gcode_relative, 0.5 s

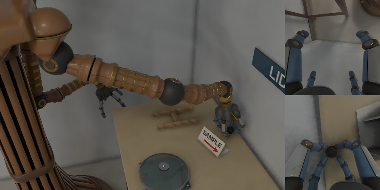R 880 -393 833, 22 -7 -97, -44 88 -17, 54, tips 0 -37 179, 36 0 179, 0 36 179, -36 0 179. L 503 346 702, 33 -10 -94, -85 -45 -25, 195, tips 0 110 179, 110 0 179, 0 -110 179, -110 0 179. Base. Camera -99 -1219 1911, 39 72 -57, 86 -50 -5

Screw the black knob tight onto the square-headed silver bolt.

T1 G91 G1 X0.0 Y0.0 Z0.0 A0.0 B0.0 C0.0 S39.8
T1 M100 (thumb) 0.0 8.4 0.1
T1 M100 (index) -8.5 0.0 -0.1
T1 M100 (middle) -0.1 -8.2 0.0
T1 M100 (ring) 8.7 0.0 0.2
